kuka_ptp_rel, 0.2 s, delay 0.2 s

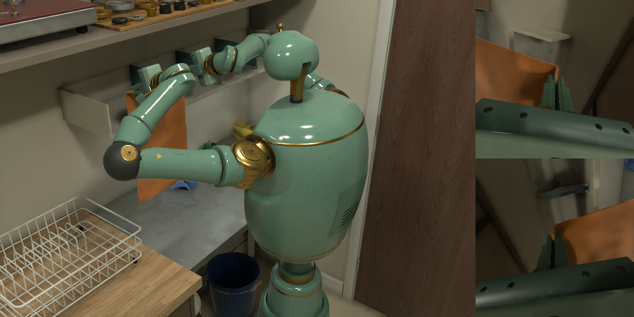R joints 123 8 -79 112 102 -132 52, 442 31 1430, 94 4 -35, -35 -1 -94, 3. L joints 121 64 -74 136 95 -102 11, 443 238 1431, 94 -5 -35, 35 -2 94, 3. Torso joints 436. Base. Camera -610 1098 1919, 54 -69 -48, -79 -61 -1

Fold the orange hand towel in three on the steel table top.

R: PTP_REL {A1 -3.25, A2 0.89, A3 -0.34, A4 0.82, A5 -0.45, A6 0.51, A7 -0.27}
R: GRIP(0.8)
L: PTP_REL {A1 -1.89, A2 -0.92, A3 -1.76, A4 -0.13, A5 -0.23, A6 0.08, A7 0.96}
L: GRIP(1.4)
SET_torso({t1 -1.3})
